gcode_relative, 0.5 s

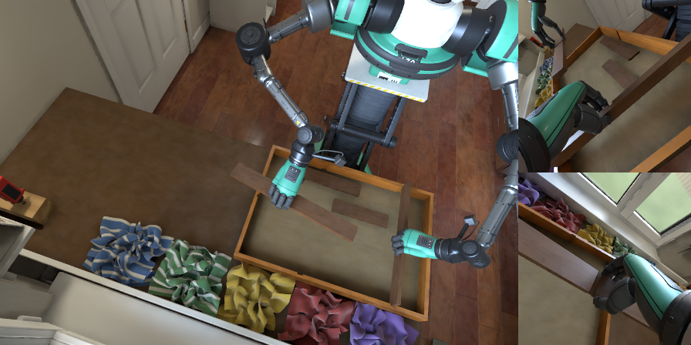R 529 -208 888, 0 0 -100, 99 -17 0, 44, tips 15 16 124, 21 75 125, 4 75 125, -12 75 122, -28 71 109. L 524 181 810, -7 -1 -100, 20 98 -2, 6, tips 15 -35 124, 20 -57 125, 3 -55 125, -13 -51 121, -27 -53 109. Base. Camera 943 -235 1764, -47 -8 -88, -30 95 7

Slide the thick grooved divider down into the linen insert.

T1 G91 G1 X0.0 Y0.0 Z0.0 A0.0 B0.0 C0.0 S29.5
T2 G91 G1 X0.5 Y0.6 Z-5.6 A0.0 B0.0 C0.0 S0.0
T2 M100 (middle) 0.4 1.1 -1.5
